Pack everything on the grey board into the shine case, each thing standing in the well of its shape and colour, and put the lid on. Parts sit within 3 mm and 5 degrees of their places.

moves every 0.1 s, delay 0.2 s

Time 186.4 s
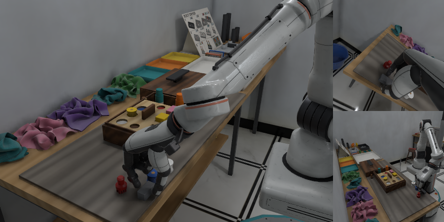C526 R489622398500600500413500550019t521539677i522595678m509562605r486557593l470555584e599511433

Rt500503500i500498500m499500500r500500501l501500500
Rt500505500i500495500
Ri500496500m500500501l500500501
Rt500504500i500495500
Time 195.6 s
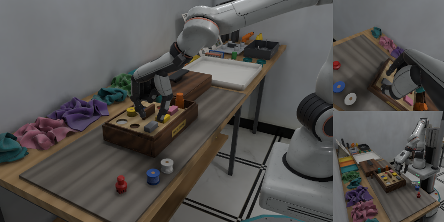C526 R491596439500600501406499534022t521537677i522596678m509562606r486557594l470555584e623508445

R504501456499485499500t500496500i499504500
R504504456498486499500
R503508458498486500500
R503515467499489500500
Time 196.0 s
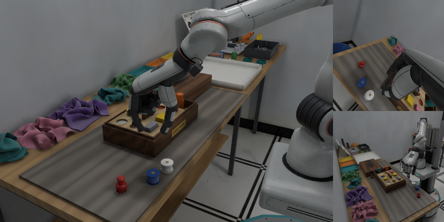C526 R492597420500600502401500513028t521533677i521600678m509562606r486557594l470555584e623508446

R502524479499493500500
R501531490498496500500
R501533497
R501530501
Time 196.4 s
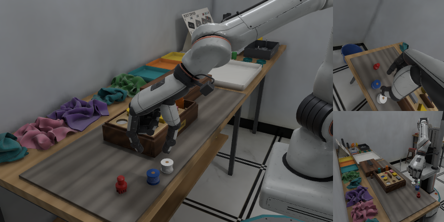C526 R492606412501600502400500504028t521532677i521601678m509562606r486557594l470555584e618508445

R501525502
R502520501
R502515500
R501511501
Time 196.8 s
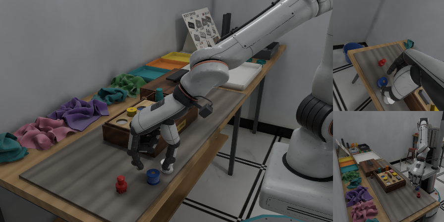C526 R492618411501600501400501503028t521532677i521601678m509562606r486557594l470555584e614508443

R500508501
R500506501
hold
hold
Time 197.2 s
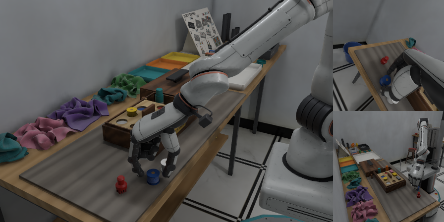C526 R492621411500600500400500504028t521532677i521601678m509562606r486557594l470555584e612508443

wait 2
R501500502t500502500i500498500
R501500503t500504500i500496500
Rt500506500i500494500
Rt500505500i500494500
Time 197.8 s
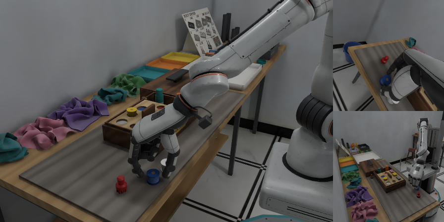C526 R492622412500600500400500504024t521535677i521598678m509562606r486557594l470555584e612508443

Rt500505500i500494500
Rt500504500i500494500
Rt500500499i500498500
Rt501503499i501495498m499500499r500500499
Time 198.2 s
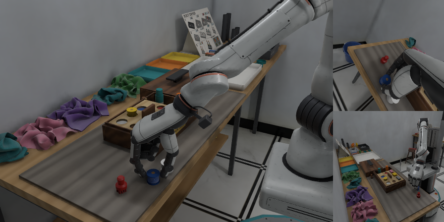C526 R492622412500600500400500504017t521539677i521593679m509562606r486557594l470555584e612508443

Rt501508498i501491497m500499495r500500496l501501496
Ri501492498
Ri500494499m500500495r500500496l501501496
Rm500500495r500500496l501501496
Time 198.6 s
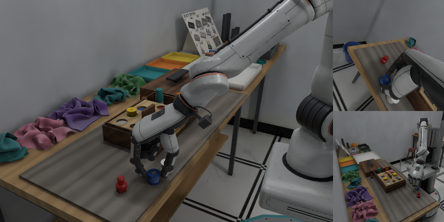C526 R492622412500600500400500504016t522539676i522591678m509562602r486557590l470556581e612508443

Ri501493498r500501496
Rm500500496r500501496l500501497
R501499501m500500496r500501496l500501497
R501496501
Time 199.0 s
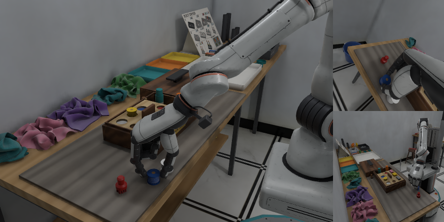C526 R492622412500600500400500504016t522539676i522592678m509562597r486558586l470557577e612508443

R501491501m500500496r500501496l500501497
R501484501
R501479501m500501497r499501497l500501498
R501472501
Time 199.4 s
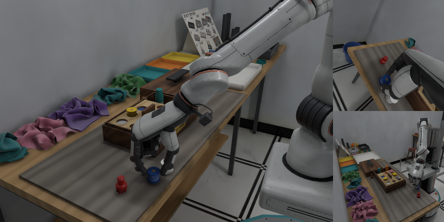C526 R492618412500600500400500504016t522539676i522592678m510562592r486559581l469559573e614508443

R501465501m500502498r499502499
R500460502
R499457505500499500500
R498463517500498500500
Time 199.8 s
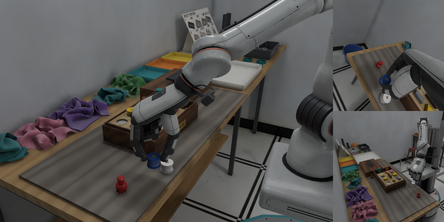C526 R492602413500600500400500504018t522539676i522592678m510564589r485560580l469559573e620508445

R496471530500496499500
R494484540500495499500
R493494544500495500500
R493499546500495500500
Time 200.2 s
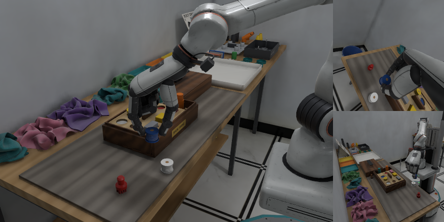C526 R490592424500600500400500498018t522539676i522592678m510564589r485561580l469559573e624508446

R493499547501495500500
R493500547501495500500
R494501546501495500500
R494500546501495500500
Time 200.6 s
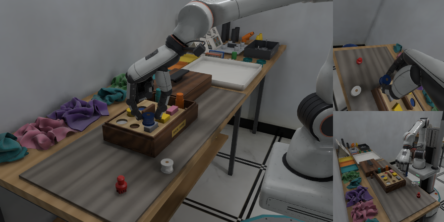C526 R487592443500600500400500490018t522539676i522592678m510564589r485561580l469559573e621508445

R494499546501495500500
R493500545501495500500
R493500546501495500500
R493500545501495500500
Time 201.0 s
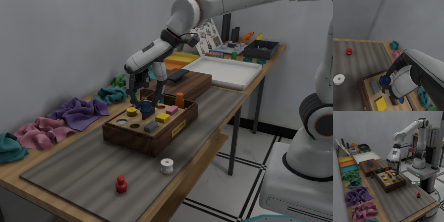C526 R483592466500600500402501481018t522539676i522592678m510564589r485561580l469559573e614508446

R494500545501495500500
R494501544500495500500
R494503541500496500500
R496511532501497500500
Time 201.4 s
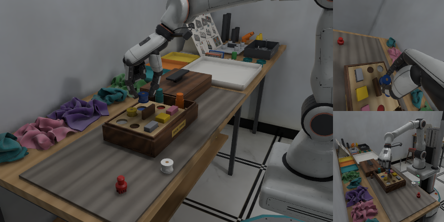C526 R480592485500600500404500473018t522539676i522592678m510564589r485561580l469559573e604509452

R497519521501498500500
R499522511
R500519503
R501514499
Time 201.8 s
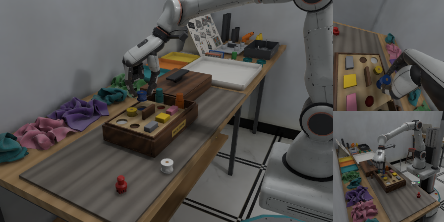C526 R478600493501600501404501471018t522539676i522592678m510564589r485561580l469559573e597511457

R501509499
R501504500
hold
hold
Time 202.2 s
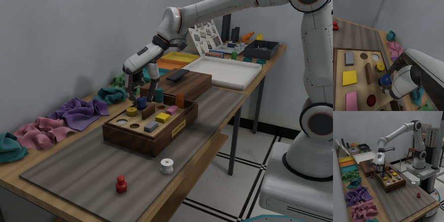C526 R478604493501600501404501471018t522539676i522592678m510564589r485561580l469559573e596512457

hold
R501500499
R501502500
R501503501
hold
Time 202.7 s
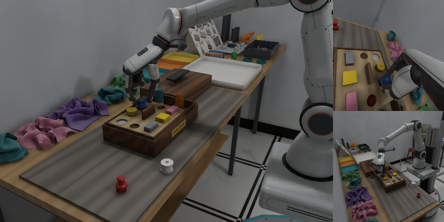C526 R478605493501600501404501471018t522539676i522592678m510564589r485561580l469559573e596512457

R501500500
R501500500
hold
R501500500
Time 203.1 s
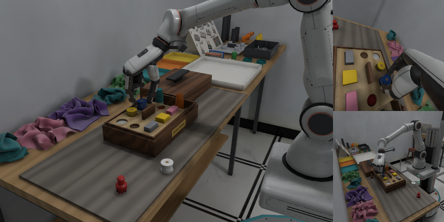C526 R478605493501600501404501471018t522539676i522592678m510564589r485561580l469559573e595512457

R501500500
R501501500
hold
R501500500
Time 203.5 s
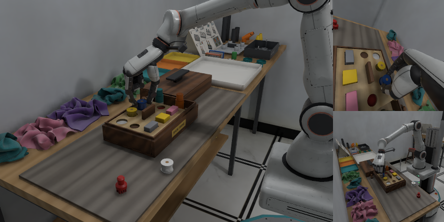C526 R478606493501600501404501471018t522539676i522592678m510564589r485561580l469559573e595512458

R501500500
R501501500
R501502500
hold
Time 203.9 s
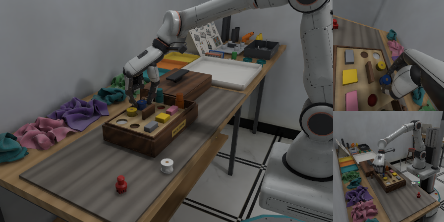C526 R478607493501600501404501471018t522539676i522592678m510564589r485561580l469559573e595512458

R501500500
R501500500
hold
R501500500
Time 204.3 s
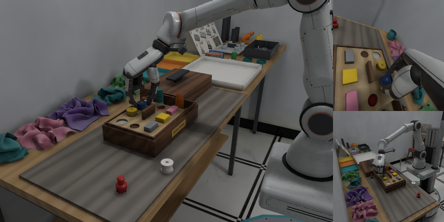C526 R478607493501600501404501471018t522539676i522592678m510564589r485561580l469559573e595512458

R501500500
R501500500499499500500
hold
hold
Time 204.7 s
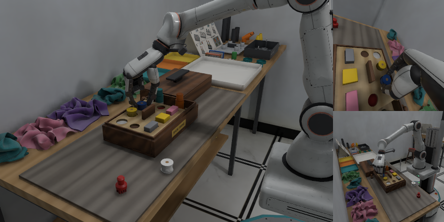C526 R478608493501600501404501471018t522539676i522592678m510564589r485561580l469559573e595512458

Rt500506499i501495499
Rt500502500i500498500
R502500500t500499500i500501500
Rt500499500i500501500
Rt500498500i500502500
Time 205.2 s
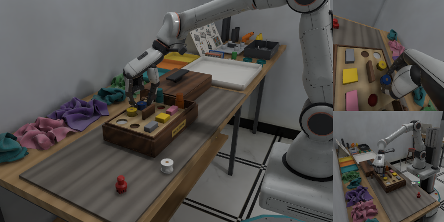C526 R478608493501600500405501470019t522539677i522593678m510564589r485561580l469559573e595512458

Rt500497500i500502500
Ri500502500
Ri500503500m500499504r500499502l500499502
Rm500499508r500498506l500499504
Rm499499508r500499505l500498504
Rr500498509l501498507
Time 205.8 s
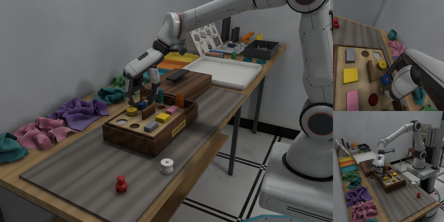C526 R478608493501600500405501470024t521535677i522597678m510563593r485559582l469558575e595512458

Rm500500503l501498506
Rm500500503r500499507l500500504
Rm500500503l501500502
Rm500500503l501500502
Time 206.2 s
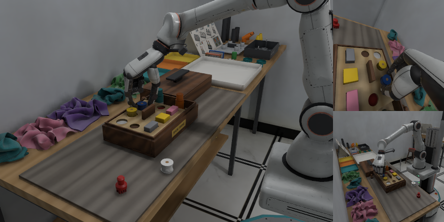C526 R478608493501600500405501470024t521535677i522598678m509563599r486557592l469556582e595512458

R501498500m500500503
R501495500m500500503l500499502
R501491500m500500503
R501485500
R501479499m500500502
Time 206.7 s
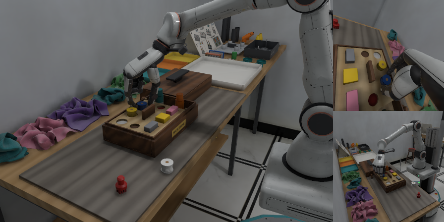C526 R478607493501600500405501470024t521535677i522598678m509562603r486557594l470556584e595512458

R502473496l501500500
R504470490500499500500
R508479477500498500500
R512490464500496500500
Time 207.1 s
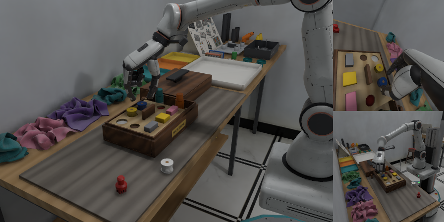C526 R479597492500600500405500470024t521535677i522598678m509562605r486557594l470555585e598511456

R515498457500495500500
R516500457500495500500t500497500i500502500
R516501456499495500500
R515502456499495500500
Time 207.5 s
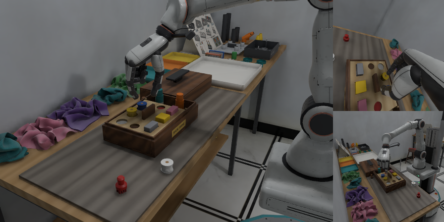C526 R484594474500600501407500464024t521535677i522598678m509562605r486557594l470555585e608509449

R515501456499495499500
R514500457499495499500
R515500457499495500500
R515501458499495500500
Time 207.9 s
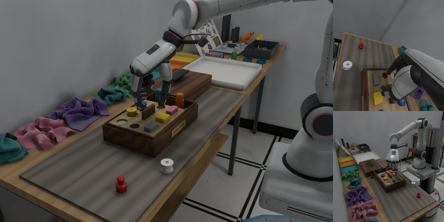C526 R490594457500600501409501458028t521532677i522600678m509562605r486557594l470555585e617508445

R515501457499495500500
R515502458499496500500
R514506459499496500500
R513511463499496500500
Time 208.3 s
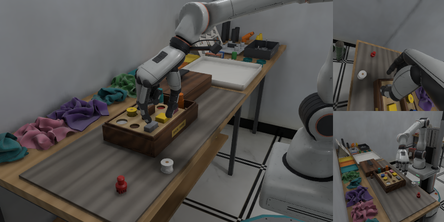C526 R497595436500600502413501451028t521532677i522600678m509562605r486557594l470555585e625508444

R509521473499497500500
R506529485498498500500
R502533495
R501532500
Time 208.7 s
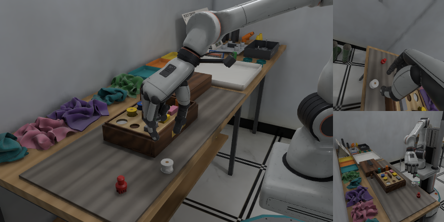C526 R501604423500600501415501447028t521532677i522600678m509562605r486557594l470555585e626508445

R500527502
R501523502
R500517502
R501513501
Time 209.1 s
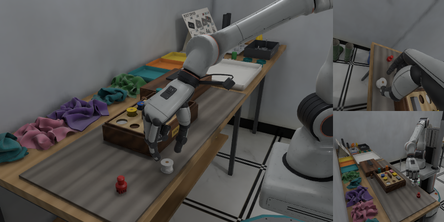C526 R501615423500600500415500447028t521532677i522600678m509562605r486557594l470555585e620508445

R501509501
R501508501
hold
hold
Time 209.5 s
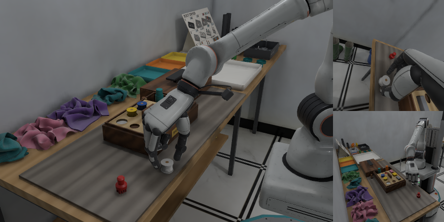C526 R501621423500600500415500447028t521532677i522600678m509562605r486557594l470555585e618508445

R501499500
hold
Rt500502500i499498500
R500500501i499499500
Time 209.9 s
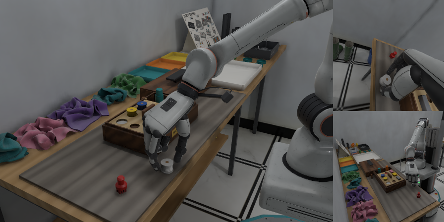C526 R501622423500600500415500447028t521532677i522600678m509562605r486557594l470555585e618508445

Rt500503500i500497500
R500500501t500505500i500493500
Rt500505500
Rt500504500i500493500
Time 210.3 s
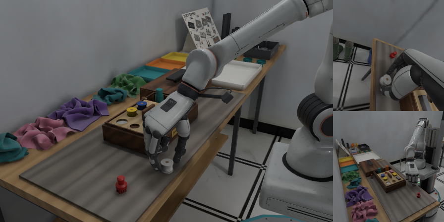C526 R501622423500600500415500447023t521536677i522597678m509562605r486557594l470555585e618508445

Rt500504500i501493500
Rt500502499i500495498
Rt501506498i501493497m500500496r500500497l500501497
Rt501508498i501493498r500500496l501500496
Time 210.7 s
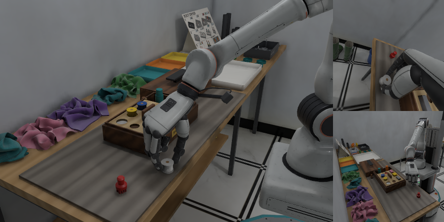C526 R501622423500600500415500447018t521537677i522591678m509562605r486557594l470555585e618508445

Rm500500495r500500496l501501496
Rm500500495r500500496l501501496
Rr500501496
Rt500507499m500500496r500501496l500501497
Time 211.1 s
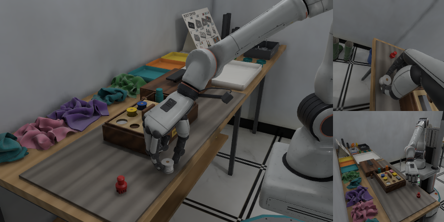C526 R501622423500600500415500447017t522539676i522591678m509563599r486557589l470556580e618508445

Rm500500496r500501496l500501497
hold
R500496500m500500496r500501496l500501497
R500491500m500500496r500501496l500501497
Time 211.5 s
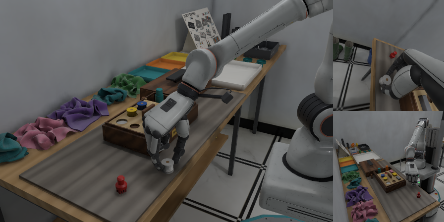C526 R501622423500600500415500447017t522539677i522591678m510563594r486558584l470558576e618508445

R501484501
R501479501m500501497r500502498l500501498
R500472501
R500466500
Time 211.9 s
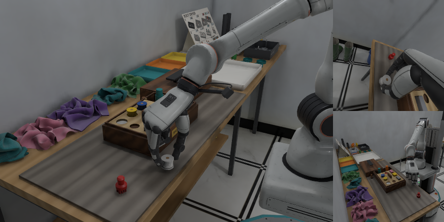C526 R500614423500600500415500447018t522539677i522591678m510563590r486560580l469559572e621508445

R499460502
R496458505500501499500
R487467515500504499500
R477479526500506499500
